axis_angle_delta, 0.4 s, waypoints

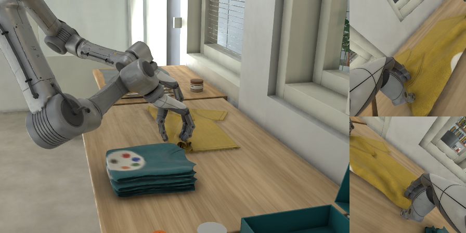R 549 -139 41, 1 0 -100, 100 0 1, 37, tips 14 24 134, 25 77 135, 6 78 135, -11 78 131. L 619 196 23, 3 -1 -100, -93 38 -3, 39, tips 14 -23 134, 25 -78 136, 7 -79 135, -11 -79 131. Base. Camera 210 -1319 532, 26 91 -33, 96 -27 1

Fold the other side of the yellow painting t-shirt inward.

right position: 0.0 0.0 -0.1; rotation: 0.10 0.99 0.09 0.4; gripper: 3.7; thumb: 0.0 0.0 0.0; index: 0.0 -0.1 0.0; middle: 0.0 0.0 0.0; ring: 0.0 0.0 0.0
left position: -0.1 0.0 -0.1; rotation: -0.98 0.16 0.11 0.1; gripper: 2.9; thumb: 0.1 -0.5 0.0; index: 0.0 0.6 0.0; middle: 0.0 0.5 0.0; ring: 0.0 0.5 0.0
